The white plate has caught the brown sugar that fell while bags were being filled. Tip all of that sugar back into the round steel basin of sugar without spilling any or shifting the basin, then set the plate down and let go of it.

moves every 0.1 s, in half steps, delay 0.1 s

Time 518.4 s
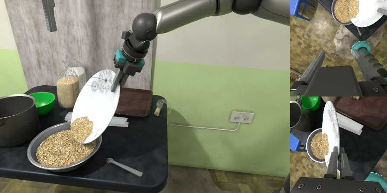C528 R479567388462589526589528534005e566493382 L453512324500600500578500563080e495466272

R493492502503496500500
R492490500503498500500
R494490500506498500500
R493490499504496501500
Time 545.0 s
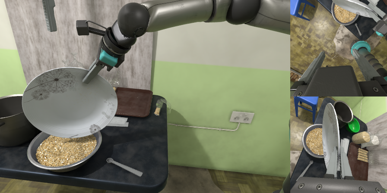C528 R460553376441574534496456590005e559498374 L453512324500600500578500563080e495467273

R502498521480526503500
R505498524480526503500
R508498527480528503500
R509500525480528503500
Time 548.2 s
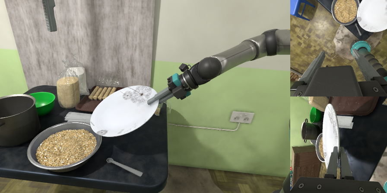C528 R511584395427566517568573507005e613525411 L453512324500600500578500563080e495467273

R542536499492514520500
R541534495496514521500
R542538496496514521500
R544544498496514518500
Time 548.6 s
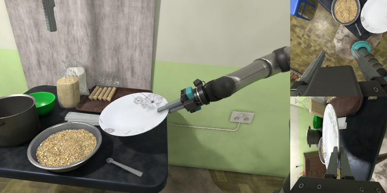C528 R520593395420556523557582496005e627539407 L453512324500600500578500563080e495467273

R540546499498516520500
R538550498498516520500
R534546496499514518500
R527544498502512516500
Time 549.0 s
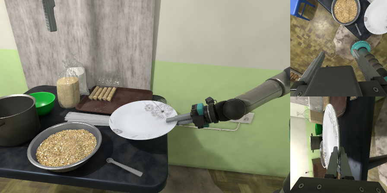C528 R529604395417546531544589487005e638551399 L453512324500600500578500563080e495467273

R521542498502510513500
R516542498500506511500e506528473
R513540498502506510500
R511536497
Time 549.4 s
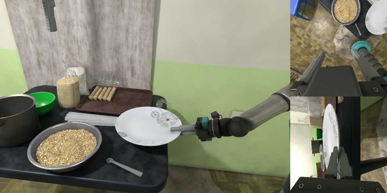C528 R534614395416540537536592484005e642559391 L453512324500600500578500563080e495467273

R510530498503504506500
R506522500502504507500
R503516500
R501506501
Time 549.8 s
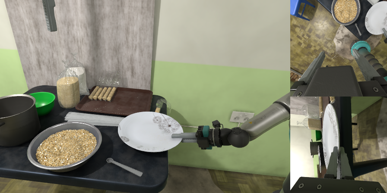C528 R535621394416538539534593483005e642564386 L453512324500600500578500563080e495467273

hold
hold
hold
R499494499503500506500
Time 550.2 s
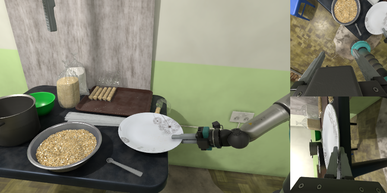C528 R536622395416538539534592482005e642564386 L453512324500600500578500563080e495467273

hold
R500496500
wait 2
R500498500
R500502503
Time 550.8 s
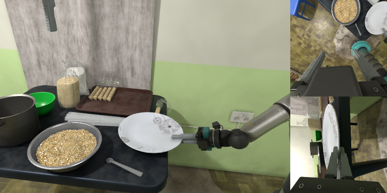C528 R536622394416538539533593483005e642564386 L453512324500600500578500563080e495467273

R500504503504500504500
R500504503
R500502500
R500502500
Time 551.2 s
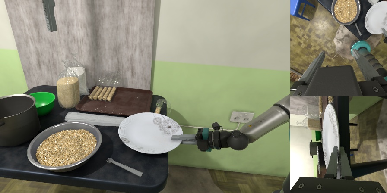C528 R536624395416537540533593484005e641565385 L453512324500600500578500563080e495467273

R501502501503500503500
hold
hold
hold
hold
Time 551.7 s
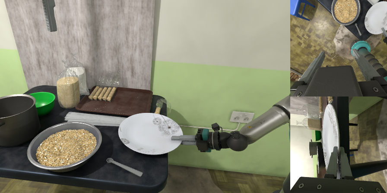C528 R536624395416536540533593485005e641565385 L453512324500600500578500563080e495467273

hold
R501500501
R501502501
hold
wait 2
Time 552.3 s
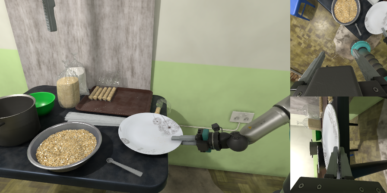C528 R536625395416536540533593485005e641565384 L453512324500600500578500563080e495467273

R499504501500502497514
R499504501500502497504
R500504500500500500509
hold
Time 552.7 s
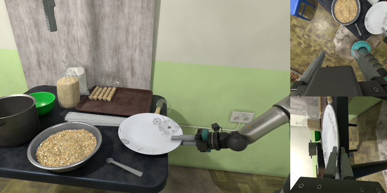C528 R536625396416537541534593485009e641565385 L453512324500600500578500563080e495467273

hold
hold
R500500500500500500508
hold
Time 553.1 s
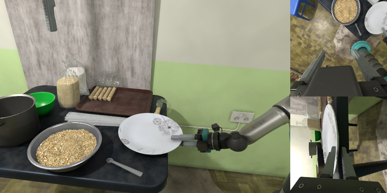C528 R536625395416537540534593485020e641566384 L453512324500600500578500563080e495467273

R500500500500500500506
hold
R500498500500500500503
R501498499
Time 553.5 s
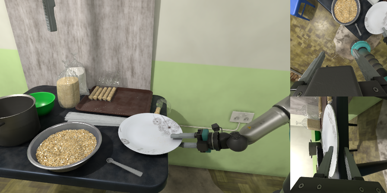C528 R536625395416537540534593485033e641566384 L453512324500600500578500563080e495467273

R507496496500500500504
R515494493
R521492490500500500505
R527488487
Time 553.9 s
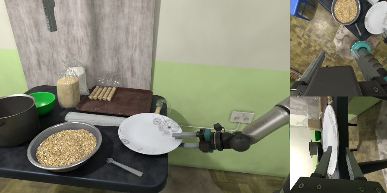C528 R538624394416537540534593485041e642565384 L453512324500600500578500563080e495467273

R534484485500500500508
R539484482
R541482481500500500510
R539480479
